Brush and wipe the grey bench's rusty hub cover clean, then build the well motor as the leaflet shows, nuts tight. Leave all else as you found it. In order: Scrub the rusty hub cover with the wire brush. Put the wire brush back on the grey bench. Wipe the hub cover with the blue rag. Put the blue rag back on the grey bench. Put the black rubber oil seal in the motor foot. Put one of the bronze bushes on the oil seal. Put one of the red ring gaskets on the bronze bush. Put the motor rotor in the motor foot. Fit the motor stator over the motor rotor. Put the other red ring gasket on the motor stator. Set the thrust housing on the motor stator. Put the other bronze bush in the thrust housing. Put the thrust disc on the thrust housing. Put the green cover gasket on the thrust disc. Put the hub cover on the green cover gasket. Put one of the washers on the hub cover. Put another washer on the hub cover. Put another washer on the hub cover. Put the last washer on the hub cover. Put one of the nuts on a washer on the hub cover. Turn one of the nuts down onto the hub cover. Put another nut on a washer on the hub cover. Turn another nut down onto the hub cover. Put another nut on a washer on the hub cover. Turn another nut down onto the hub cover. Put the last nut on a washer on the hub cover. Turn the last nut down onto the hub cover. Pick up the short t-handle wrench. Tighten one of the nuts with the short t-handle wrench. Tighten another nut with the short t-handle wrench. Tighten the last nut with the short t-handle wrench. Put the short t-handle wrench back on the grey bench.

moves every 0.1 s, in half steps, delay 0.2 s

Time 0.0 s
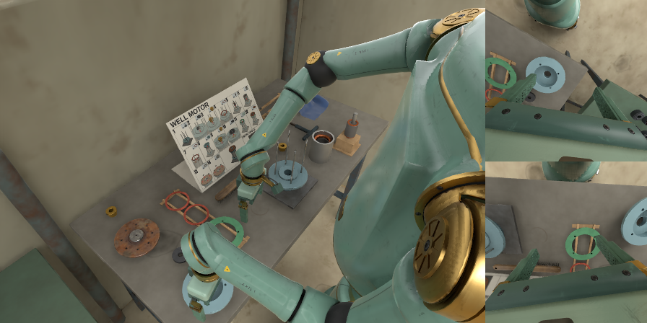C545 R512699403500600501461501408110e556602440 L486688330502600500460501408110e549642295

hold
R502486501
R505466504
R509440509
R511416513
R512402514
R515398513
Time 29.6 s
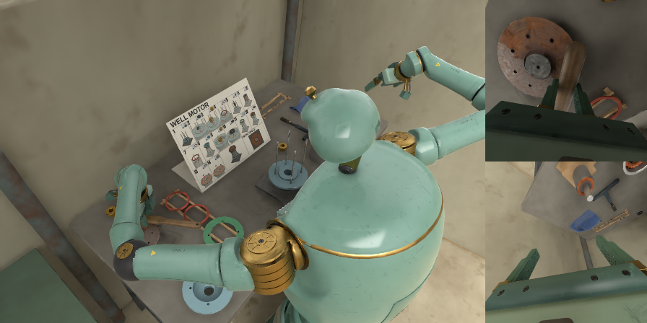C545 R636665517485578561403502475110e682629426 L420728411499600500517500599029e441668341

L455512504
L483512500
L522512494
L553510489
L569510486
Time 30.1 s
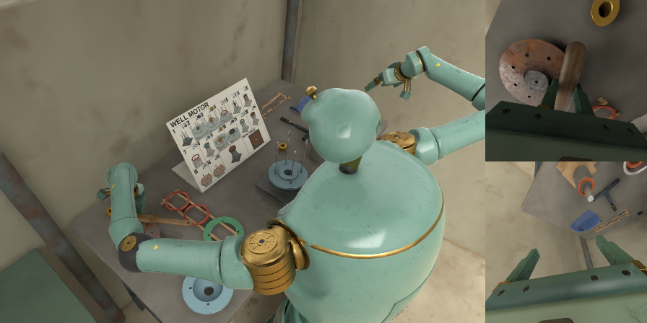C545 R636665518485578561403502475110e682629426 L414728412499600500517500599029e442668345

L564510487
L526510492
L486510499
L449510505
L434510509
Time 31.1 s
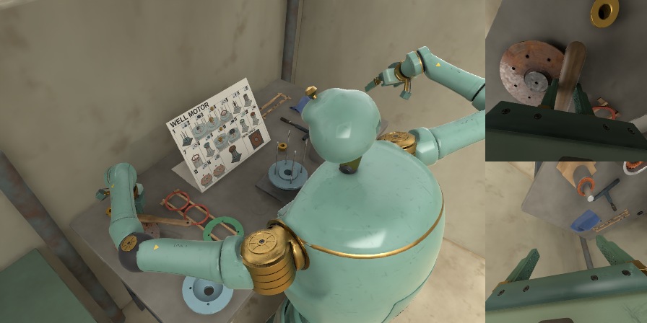C545 R636665518485578561403502475110e682629426 L412728412499600500517500599029e442668346

L569510486
L548510493
L518510499
L481510509
L451510519
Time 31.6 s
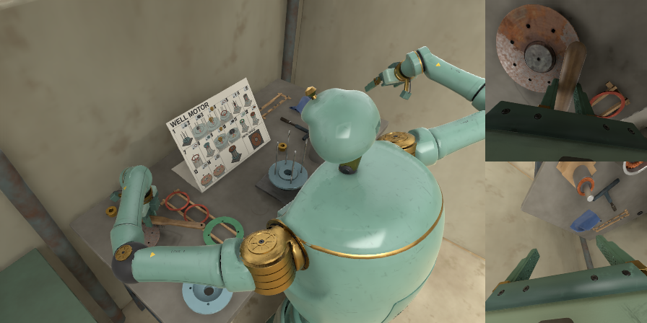C545 R636665518485578561403502475110e682629426 L424728410498600500517501599029e441668339

L432510522
L436510520
L470510510
L512510501
L546512494
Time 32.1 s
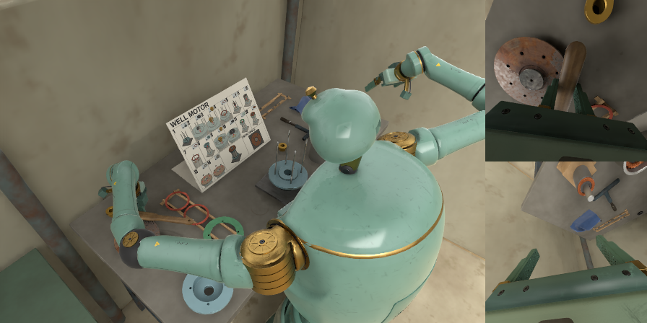C545 R636665518485578561403502475110e682629426 L412728415499600500517501599029e443668349

L564512490
L567510487500498500500
L554510487500494500500
L515510489498482499500
L479510492500470497500
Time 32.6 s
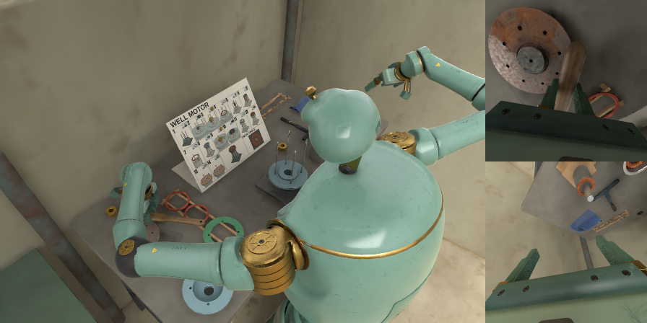C545 R636665518485578561403502475110e682629426 L425728413497600500515500599029e441668342

L451510492500462497500
L440510491499460502500
L440512491499460502500
L443512493500462500500
L449512495500462500500
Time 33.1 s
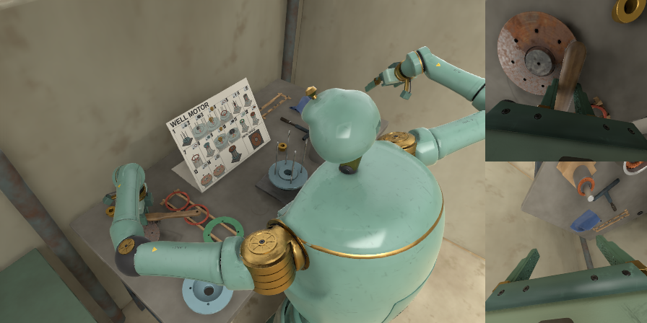C545 R636665518485578561403502475110e682629426 L415728412499600499484501599029e442667344

L460512498500460500500
L479512502500460500500
L495512506500460500500
L504512508500460500500
L509512511500460500500
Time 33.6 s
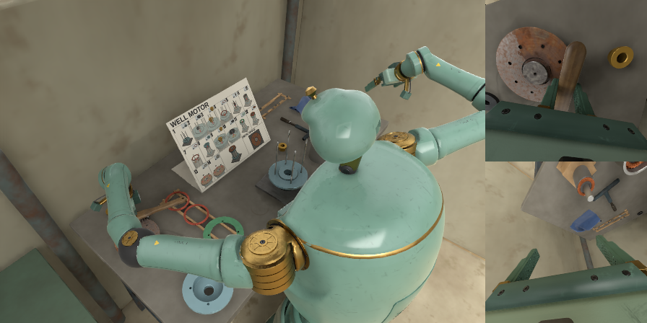C545 R636665517485578561403502475110e682629426 L408728412499600499452501588029e442667349

L509510514500460500500
L509510511500460500500
L502510501500460500500
L495510486500460500500e495494489
L484510471500460500500e491494479
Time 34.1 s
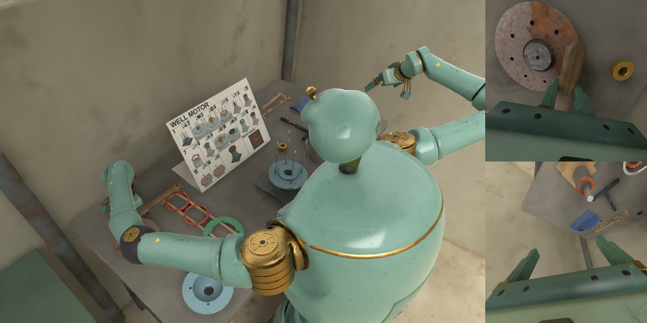C545 R636665518485578561403502475110e682629426 L409728414500600499425501566029e443666350

L478510459498460499500
L475512452498460499500
L475512452500462500500
L484512468498476499500
hold
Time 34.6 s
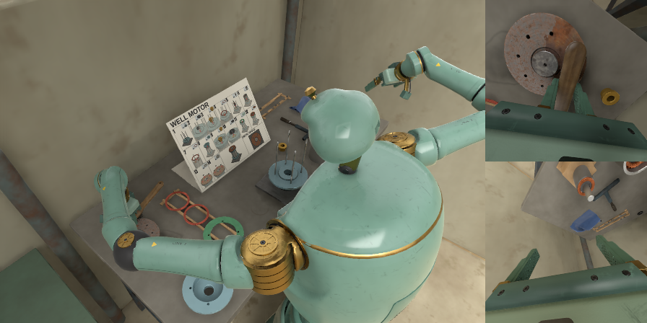C545 R636665518485578561403502475110e682629426 L404728406500600499407500537029e441664343

hold
L488512479500484500500
L479512465500468500500
L480512470498460499500
L485510489498460499500
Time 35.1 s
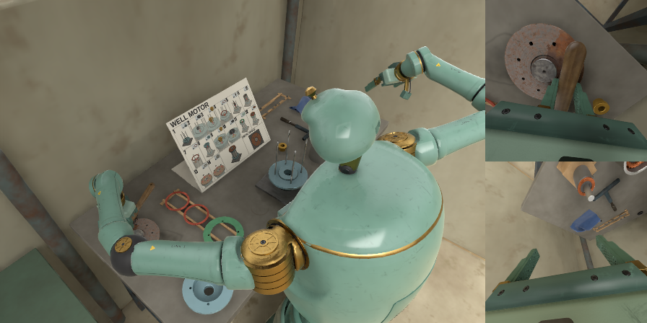C545 R636665518485578561403502475110e682629426 L402728401500600499403501523029e440664341

L490510503498460499500
L492510511500460500500
L492510514500460500500
L494510515498460499500
L496510512500462500500
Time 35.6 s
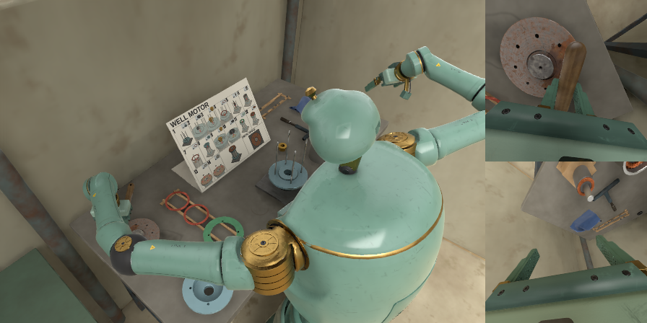C545 R636665517485578561403502474110e682629426 L399728402501600499401501489029e441664344

L499510504500466500500
L508510479500478500500
L520510453
L527510433500496497500e490492419
L527510433
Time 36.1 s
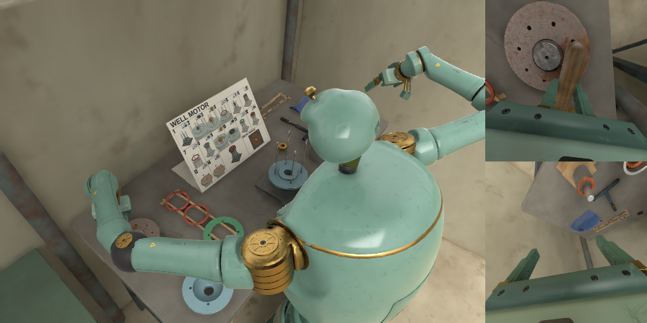C545 R636665518485578561403502475110e682629426 L401728400501600499406500466029e440663340

L515510459
L506510492
L493510527
L482510551
L478510561
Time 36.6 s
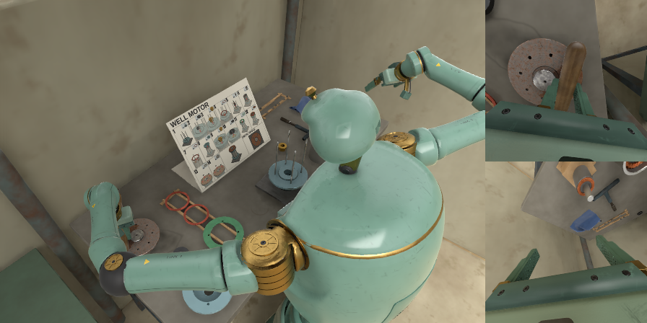C545 R636665517485578561403502474110e682629426 L404728393501600499406501465029e439662332

L482510549
L499510509
L514510468
L523512438500500500500
L522510432
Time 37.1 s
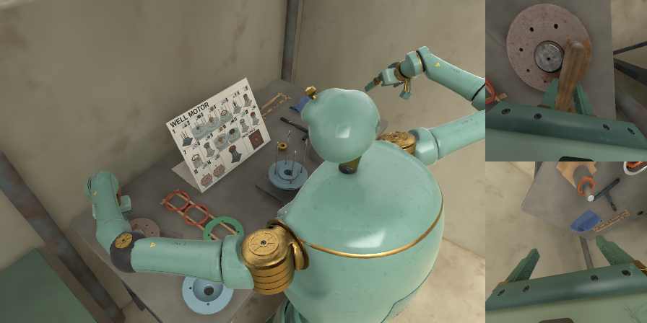C545 R636665518485578561403502475110e682629426 L401728400501600499406501466029e440663340

L515510456
L503510490
L491510526
L480510552
L478510561
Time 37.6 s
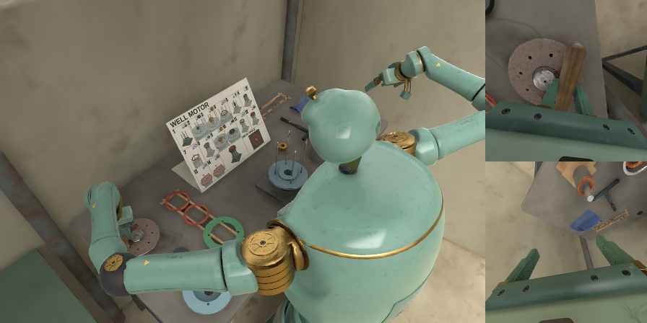C545 R636665517485578561403502475110e682629426 L403728393501600499406501465029e439662332

L482510549
L492510507
L503512465
L510512435
L511512431
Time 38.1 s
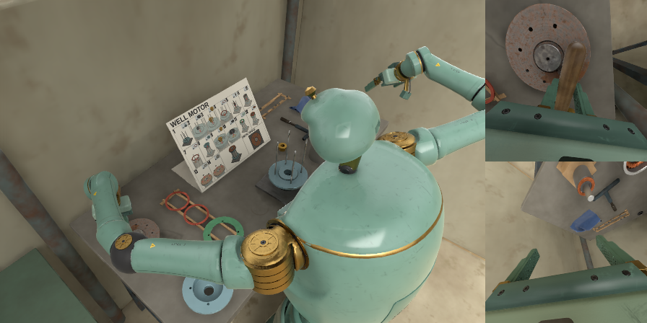C545 R636665518485578561403502475110e682629426 L400728400501600499406501466029e440663340

L505512452
L497512480
L486512519
L476512547
L475508561
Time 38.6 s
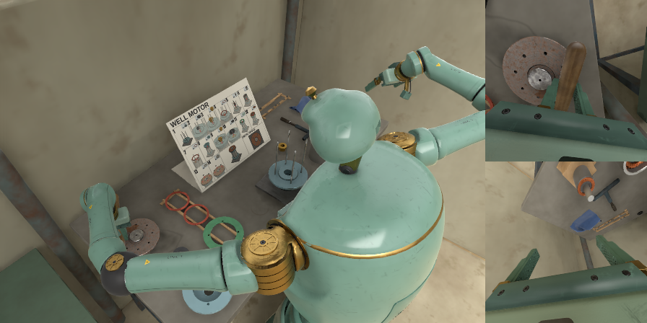C545 R637665517485578561403502475110e682629426 L401728392501600500406501465029e439663332

L479502556
L489484529e505486538
L504464501500502500500e493476490
L525456489502514501500
L545466493500526500500
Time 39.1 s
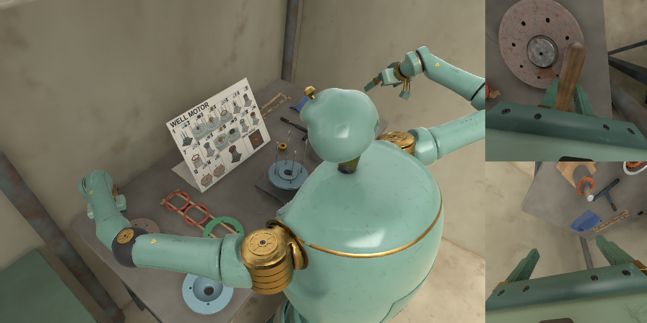C545 R636665518486578561403502475110e682629426 L397725402501600499406501466029e440661344

L553476502500532500500
L560484506500536497500
L562486506500538497500
L561486505498538499500
L559486504500538500500
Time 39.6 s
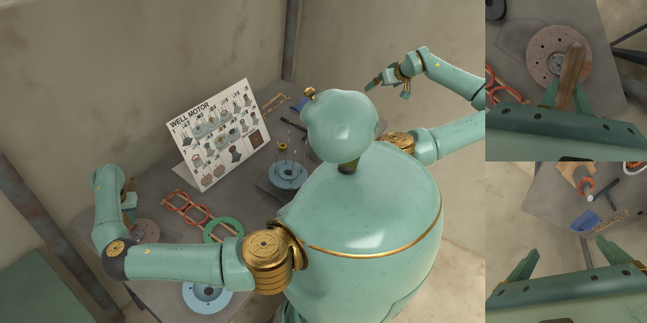C545 R636665518485578561403502475110e682629425 L410719402501600499400501494029e439659336

L558486505501540498500
L559486504500540497500
L559486504498538499500
L560486506500538500500
L559486504500538500500
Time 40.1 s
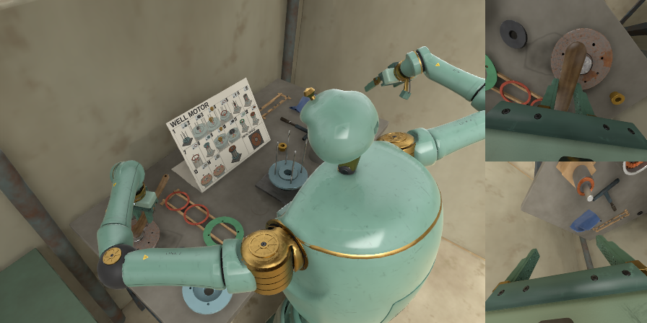C545 R636665518485578561403502475110e682629426 L425715403500600498404501529029e438658332

L561486505500538500500
L558486505501536498500
L552488506501532498500
L542490503498526499500
L524492500498516499500
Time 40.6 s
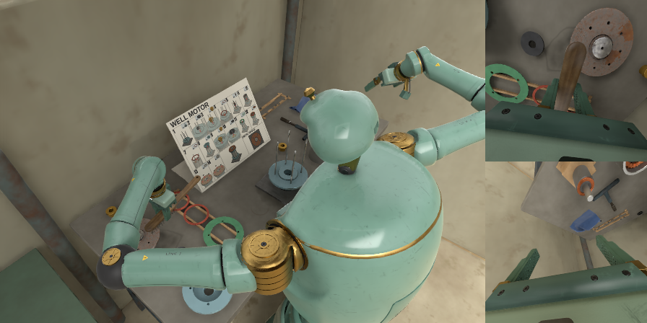C545 R636665518485578561403502475110e682629426 L440712405500600499419500558029e438658332

hold
L500498500
hold
L496500502
L475508507500506500500
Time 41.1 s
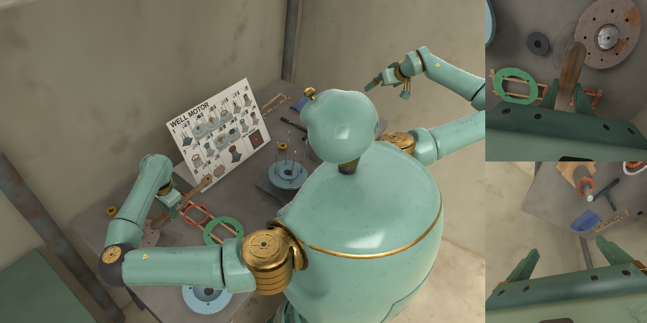C545 R636665518485578561403502475110e682629426 L443711405500600498423501564029e438658333

L451518513500510500500
L426528520502514501500
L412532522502518501500
L402534525502518501500
L405536525502518501500
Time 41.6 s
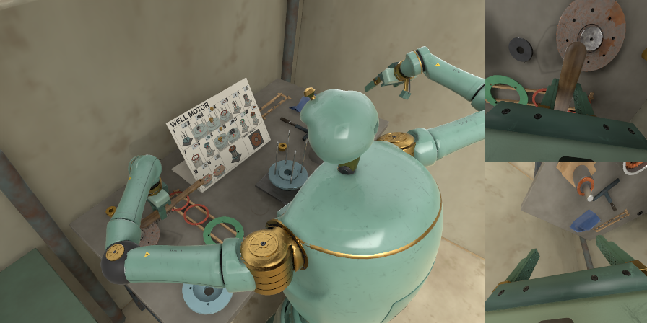C545 R636665518485578561403502475110e682629426 L429717409500600498430502571029e439661337

L425542517502514501500
L445544507502510504500
L461538492
L465526480
L460514466
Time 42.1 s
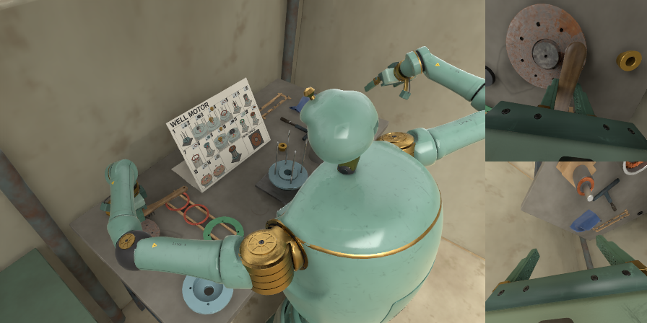C545 R636665518485578561403502475110e682629426 L411727412500600498438501579029e442667346

L453512459
L455512460
L465512470
L499512494
L532512521
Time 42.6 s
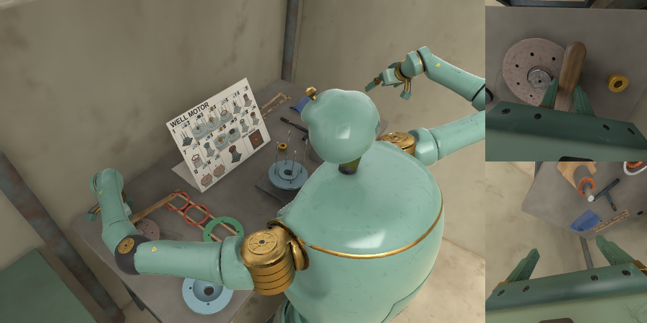C545 R636665518485578561403502475110e682629426 L402728405500600499438500578029e441667344

L552512538
L551512539e506500519
L524512518e503498510
L491512491
L462512467
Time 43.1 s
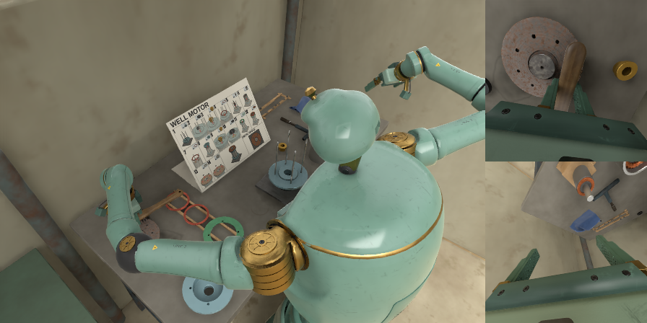C545 R636665518485578561403502475110e682629426 L410728411499600499438500579029e442667346

L449512458
L462512467
hold
L514512508
L537512527
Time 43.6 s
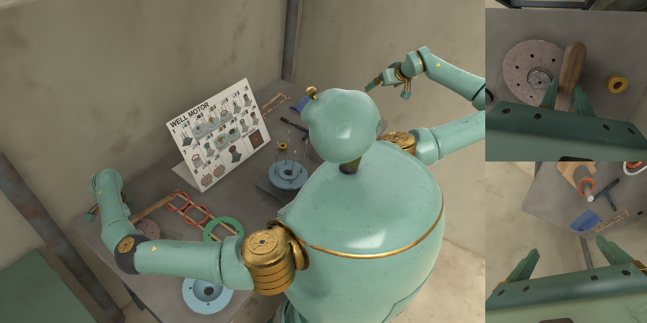C545 R636665518485578561403502475110e682629426 L403728405500600499438500579029e441667344

L552512538498498499500
L547514534498494499500
L521512513500484500500
L492512487500472500500
L474512471498464499500
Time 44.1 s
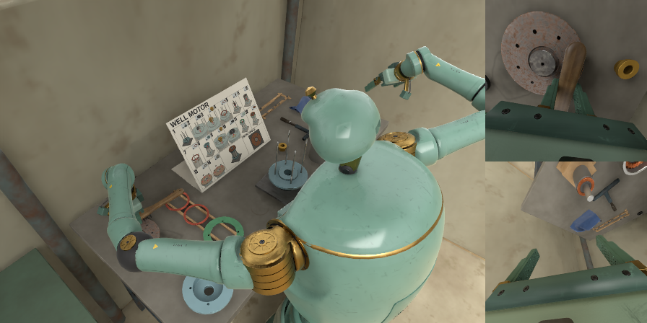C545 R636665518485578561403502475110e682629426 L411728412500600499434500575029e442667346

L466512465498462499500
L465512462498460499500
L465512462498460499500
L466512465498462499500
L466512468498460499500
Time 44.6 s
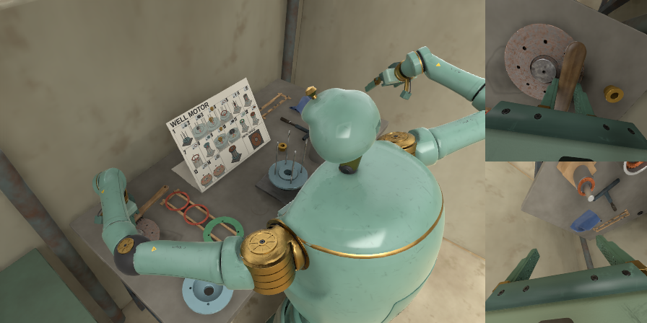C545 R636665518485578561403502475110e682629426 L404728404500600499413501550029e441666343

L474512478498460499500
L481512491498460499500
L487512501500462500500
L490512503500462500500
L489512505500462500500
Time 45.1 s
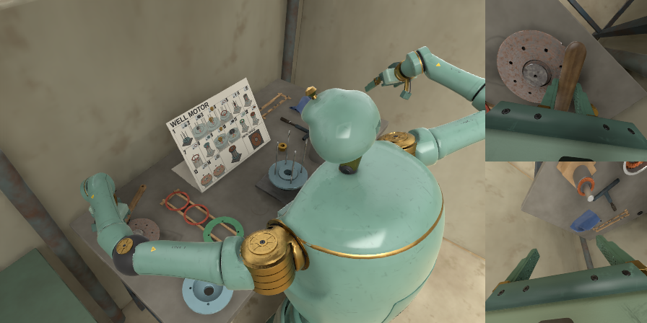C545 R636665518485578561403502475110e682629426 L398728401501600499401501517029e441666344

L489512505498462499500
L489512505500462500500
L493512500500464500500
L499512477500476500500e493496472
L507510453500488500500
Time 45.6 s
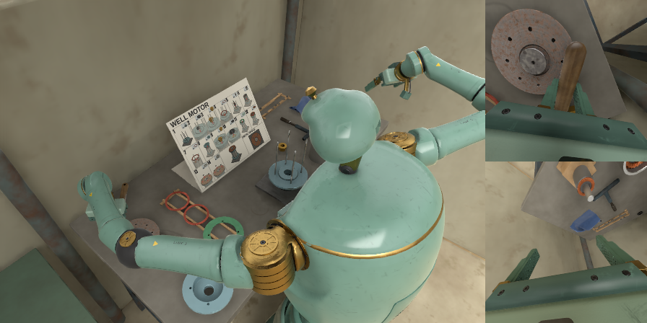C545 R636665518485578561403502475110e682629426 L396728402501600499401501484029e442665347

L512510432
L512510432
L506512465
L498512506
L491512543
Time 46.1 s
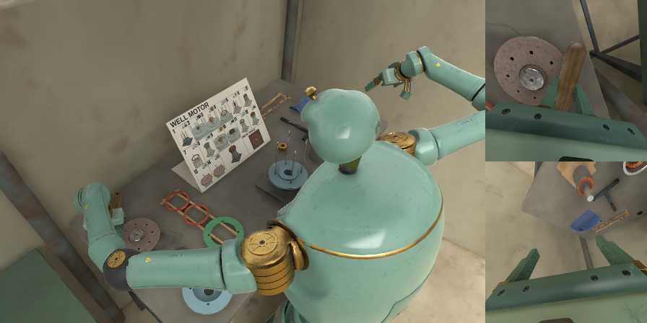C545 R636665517485578561403502475110e682629426 L397728390501600499402501479029e439664332

L488512558
L494512542
L500512510
L507512473
L513512445
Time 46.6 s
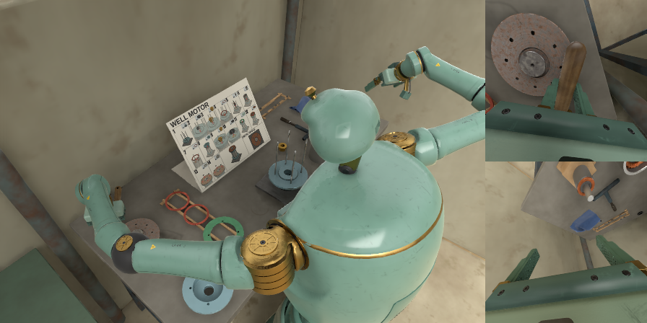C545 R636665518485578561403502475110e682629426 L396728399501600499402501479029e441664343

L511512444
L508512466
L499512509
L491512543498498499500
L489508559
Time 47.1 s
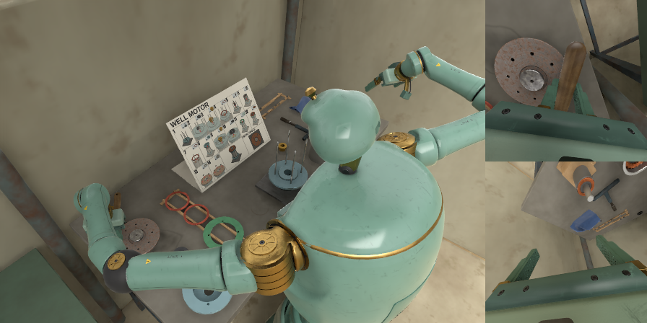C545 R636665517485578561403502475110e682629426 L397728391501600499402501479029e440664334

L491500553
L501480526500502500500
L514460498500504500500
L533452485502514501500
L550462489500526500500
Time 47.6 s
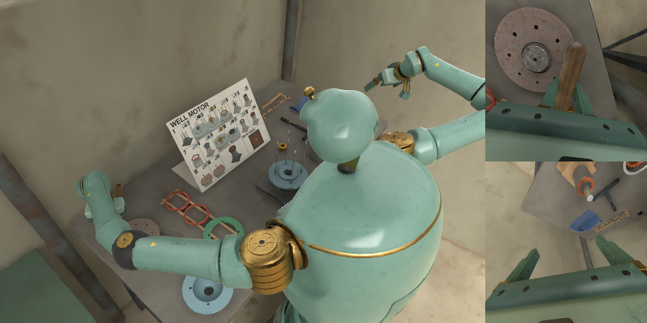C545 R636665518486578561403502475110e682629426 L396724400501600499402501480029e440663343

L560474496500534500500
L563478499500538497500
L564478497500538497500e497486470
L564476497498538499500
L567476499500538500500
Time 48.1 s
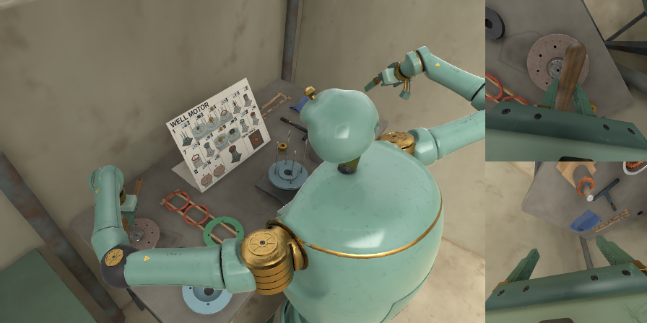C545 R636665518485578561403502475110e682629426 L411717399500600499400500509029e439660332

L562478500501536498500
L540486499500524497500
hold
hold
hold
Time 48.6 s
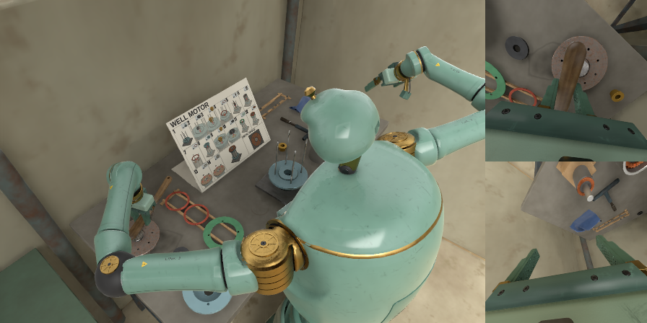C545 R636665518485578561403502475110e682629426 L422713399500600498405501532029e439658328

L526490499500516500500
L551480498500530500500
L564476497500538500500
L561478498500536500500
L553480499500532500500
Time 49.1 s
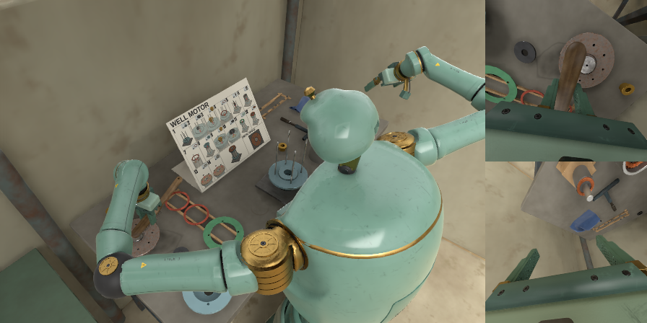C545 R636665518485578561403502475110e682629426 L431710398500600498412501548029e439657327

L543482499501526498500
L526490499501516498500
hold
hold
hold
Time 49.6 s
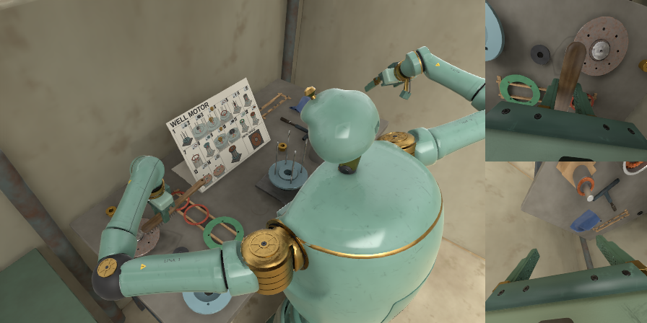C545 R636665518485578561403502475110e682629426 L439707398500600499423500564029e439657326

hold
L515502513
L532508528
L550514547
L564518559500502500500
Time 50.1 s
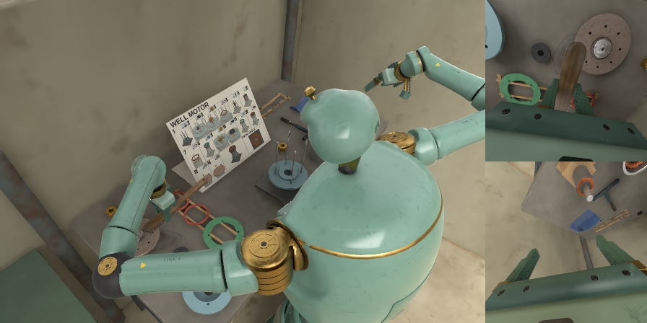C545 R636665518486578561403502475110e682629426 L442708401500600499423501564029e438657329

L572520565
L571520566
L569520565
L571520566
L571520566501502498500
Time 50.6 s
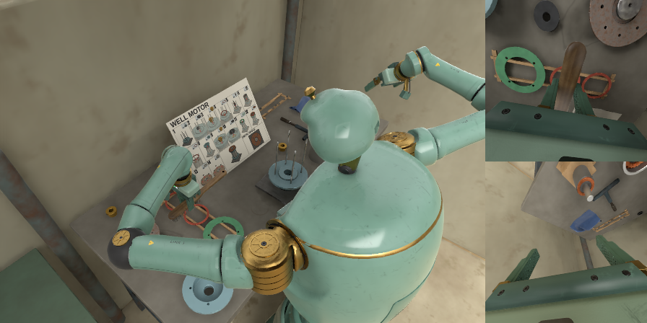C545 R636665518486578561403502475110e682629426 L460713417500600498424501564029e441660348

L571520566
L571522566
L568526567502500501500
L565528567
L562528568
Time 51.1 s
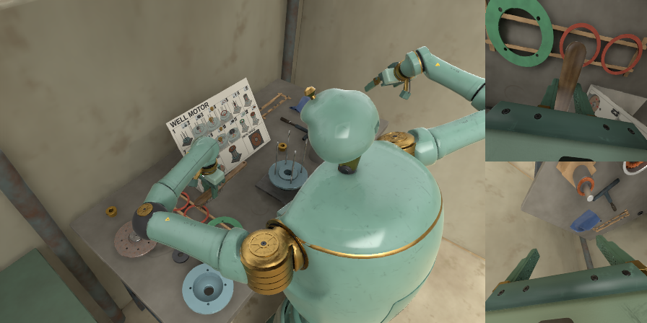C545 R636665518486578561403502475110e682629426 L478719435500600498424502565029e450664368

L555530560
L545532547
L524530528
L507530510
L500524500
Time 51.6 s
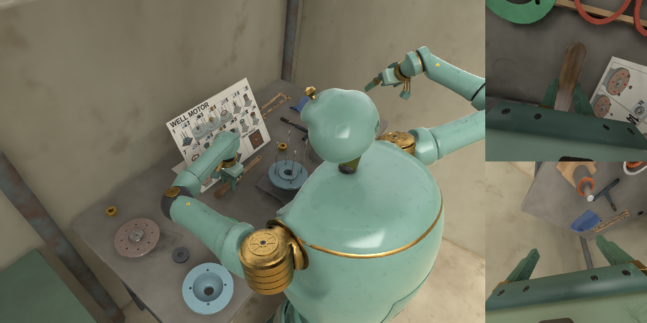C545 R636665518486578561403502475110e682629426 L491728449500600498424501565029e462669383

L498518499500500500526
L498510499
hold
hold
hold
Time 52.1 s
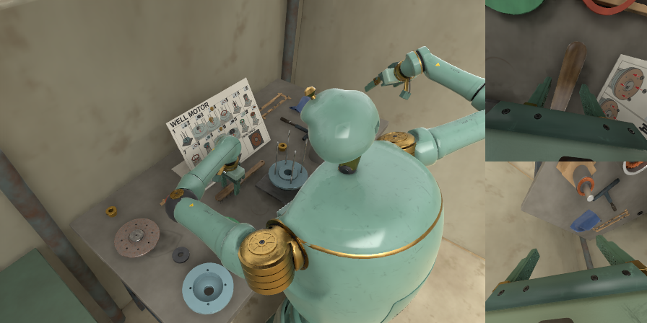C545 R636665518485578561403502475110e682629426 L490732449500600498424501565055e463672382

hold
L500480500
L501460498
L500436497
L499424494501498498500
L493420480504488498500
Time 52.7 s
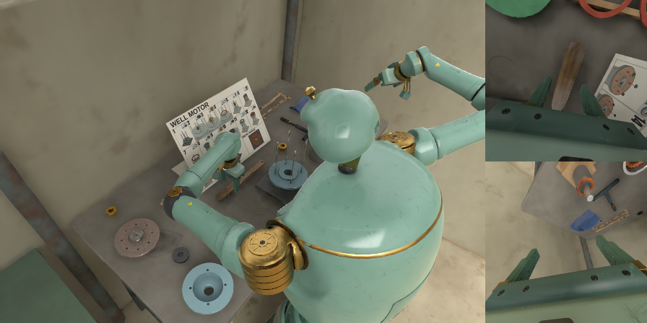C545 R636665518485578561403502475110e682629426 L490725448500600498424501565055e461667383

L484424464508478496500
L478426452509472494500
L476428448509470494500
L477430446509468494500e457462437
L477430446510468493500
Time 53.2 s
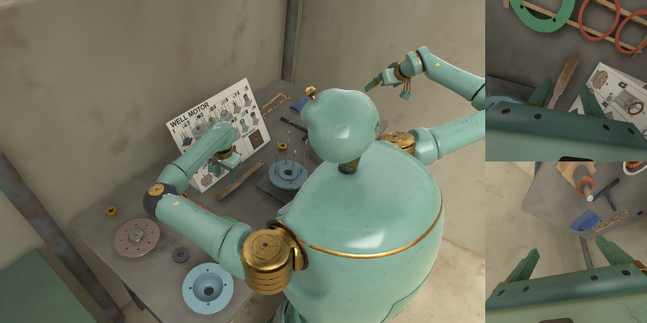C545 R636665518485578561403502474110e682629426 L486705439502600506413499550055e451655372

L474430444510466493500
L472430443509466494500
L472436437510468497500
L468440432510468497500
L466444428510468497500
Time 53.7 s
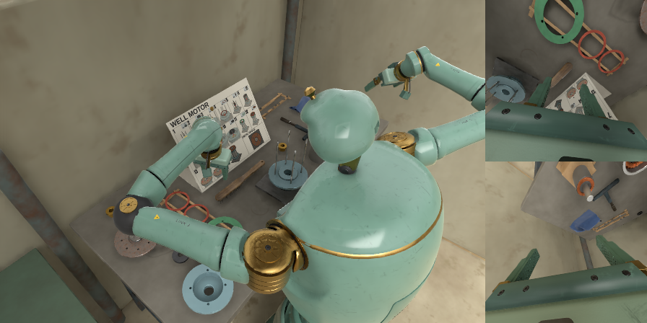C545 R636665518485578561403502474110e682629426 L480687425504598517403500523055e442644353

L464446427510468500500
L464448427510468500500
L463446426510468500500
L463446426508468499500
L463448429508468499500
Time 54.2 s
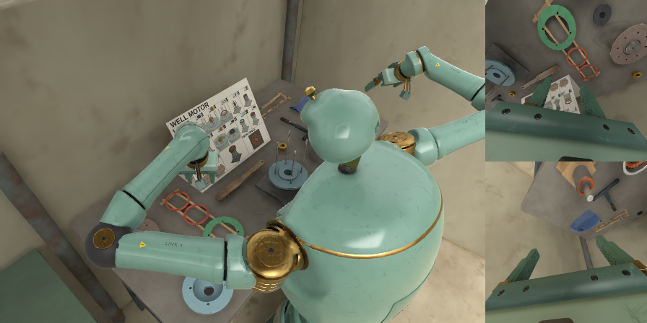C545 R636665518485578561403502474110e682629426 L471673406498596527400500494055e439637328

L471456442507474500500
L479468457504482501500
L486484478503490500500
hold
hold
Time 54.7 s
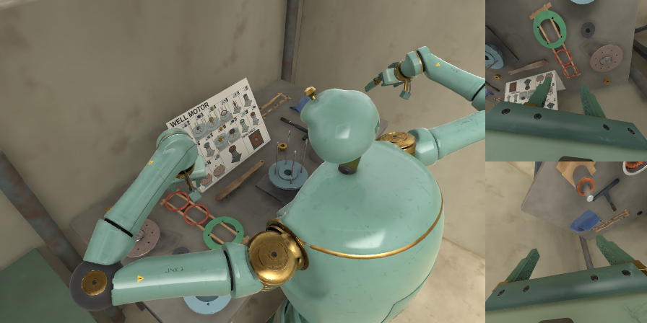C545 R636665518485578561403502475110e682629426 L464664393492594533403501474055e441635312

hold
hold
B500499500
B500495502
B500489505
B500483508
